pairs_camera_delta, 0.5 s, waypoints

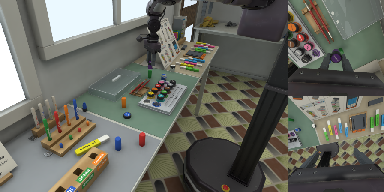R 390 -518 1203, -4 85 52, 55 -42 72, 110. L 41 -194 1117, -5 85 52, -48 -48 73, 34. Base. Camera 529, 4 -85 -52

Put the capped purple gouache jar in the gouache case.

R: position x=+0 y=-1 z=+0 rotation rx=-0.4 ry=+0.4 rz=+0.1 | L: position x=+75 y=+55 z=-46 rotation rx=-0.7 ry=+8.8 rz=+4.8 grip=-5 | base forward=+0 left=+1 turn_left=+0.0
